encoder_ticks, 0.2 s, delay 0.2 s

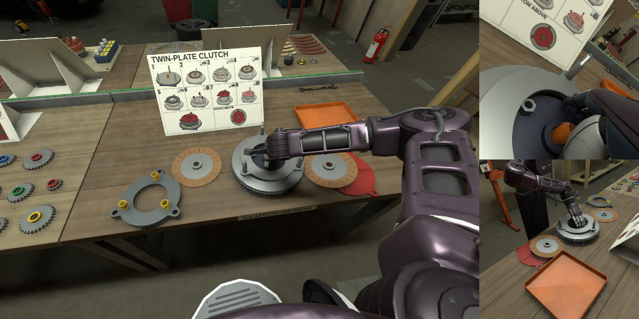R joints 84 52 -112 113 35 -68 103, 502 -205 909, 2 4 -100, 93 -37 0, 81, tips 18 -3 104, 19 101 99, 3 101 103, -11 98 100, -33 103 71. Torso joints 718. Base. Head -13 52. Camera 123 -20 1432, 60 -14 -79, -23 -97 0
3000,2639,774,3334,2443,1274,3222,81,18,-3,104,19,101,99,3,101,103,-11,98,100,-33,103,71,718,0,0,2048,1897,2639

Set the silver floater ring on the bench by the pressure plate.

2994,2631,773,3332,2429,1263,3236,81,37,-24,94,24,109,93,4,122,91,-17,116,88,-33,103,71,717,0,0,2048,1897,2639
